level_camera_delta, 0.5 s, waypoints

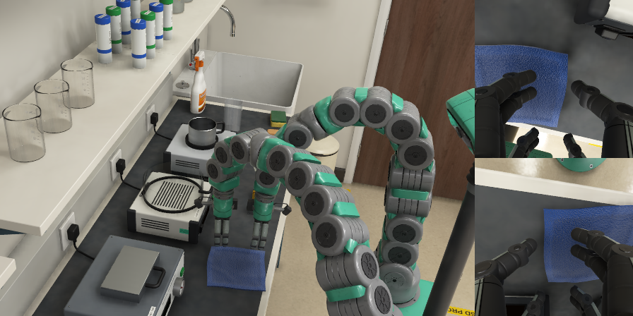R 137 1109 1306, -7 100 -6, -1 -6 -100, 41, tips 0 -29 145, 12 29 147, -12 29 147. L 30 1107 1306, 2 100 -7, 1 7 100, 42, tips 0 30 145, 12 -29 146, -12 -29 146. Camera 1170, 4 53 84, 100 -7 0

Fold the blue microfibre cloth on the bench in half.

R501541497500504500501t500500500i500501500m500501500 L501544501500504500501t500500500i500500500m500500500
